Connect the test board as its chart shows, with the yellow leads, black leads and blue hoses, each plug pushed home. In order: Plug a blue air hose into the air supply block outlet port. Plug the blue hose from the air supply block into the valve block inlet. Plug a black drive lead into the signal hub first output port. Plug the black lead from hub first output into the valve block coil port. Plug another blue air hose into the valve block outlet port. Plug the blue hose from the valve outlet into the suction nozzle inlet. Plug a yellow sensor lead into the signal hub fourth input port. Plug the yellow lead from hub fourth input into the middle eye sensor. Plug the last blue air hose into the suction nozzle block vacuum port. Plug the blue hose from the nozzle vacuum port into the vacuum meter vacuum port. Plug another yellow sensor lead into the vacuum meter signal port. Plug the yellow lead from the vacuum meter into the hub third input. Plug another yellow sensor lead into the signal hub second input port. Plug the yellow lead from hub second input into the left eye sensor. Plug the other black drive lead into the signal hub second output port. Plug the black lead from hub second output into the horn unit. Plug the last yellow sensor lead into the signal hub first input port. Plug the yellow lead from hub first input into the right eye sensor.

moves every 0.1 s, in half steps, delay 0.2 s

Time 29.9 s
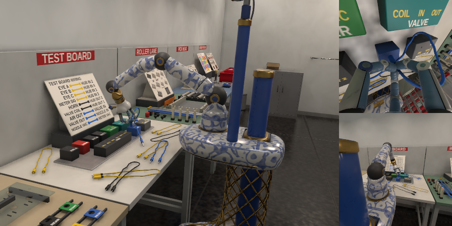C514 R445627685540586531568450553000t500494631i508504636m491503636e489532648

R500526498
hold
hold
R500530498
R500534498
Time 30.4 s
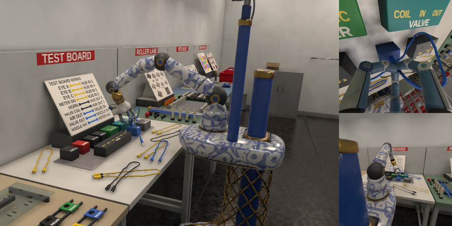C514 R445627685540586531568450553001t500495630i508505636m490504635e489532648

hold
R500530498
hold
hold
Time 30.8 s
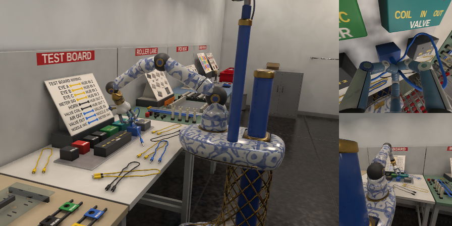C514 R445628685540586531568449553001t500497628i508506636m490506635e489533648

hold
R500520496
R500512496t500506496i475484478m524486480
R500508496t500503498i481488484m519489485
